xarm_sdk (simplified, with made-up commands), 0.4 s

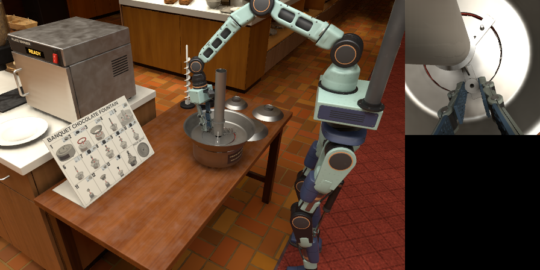R 546 85 139, -21 9 -97, 38 92 0, 24. Base. Camera 151 1313 923, 27 -80 -54, -95 -33 1
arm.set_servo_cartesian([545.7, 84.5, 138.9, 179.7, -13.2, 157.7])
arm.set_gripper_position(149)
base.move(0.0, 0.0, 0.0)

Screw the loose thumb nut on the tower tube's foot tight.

arm.set_servo_cartesian([544.7, 82.5, 138.9, 179.6, -13.2, 141.6])
arm.set_gripper_position(98)
